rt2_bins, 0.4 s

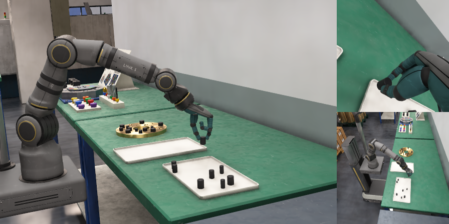R 534 -206 81, 0 0 -100, 95 -30 0, 5, tips 13 27 104, 13 53 106, 6 37 55. Base. Camera -62 -1412 441, 37 91 -20, 92 -38 -5

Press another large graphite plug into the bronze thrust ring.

0 152 202 131 128 128 144 255 128 128 128 128 128 128 128 128 128 128 128 128
